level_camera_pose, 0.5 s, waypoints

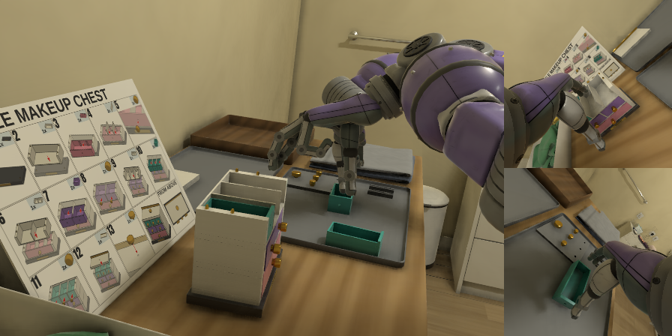R 240 361 1046, 17 98 -6, 27 1 96, 96, tips 15 -12 123, 24 106 124, 6 106 126, -10 41 66. L 112 240 707, -22 96 -16, 94 16 -30, 96, tips 15 13 123, 24 -106 124, 6 -106 125, -10 -40 66. Base. Camera 426, 3 32 95, 100 -9 0
R560590511517598494527501596096t500500500i500500500m500500500r500500500 L528560427478596484594516470096t500500500i500500500m500500500r500500500 B500500500

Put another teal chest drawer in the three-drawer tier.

Ri500500501m500499500 L555588458493599486593501464096t500499500
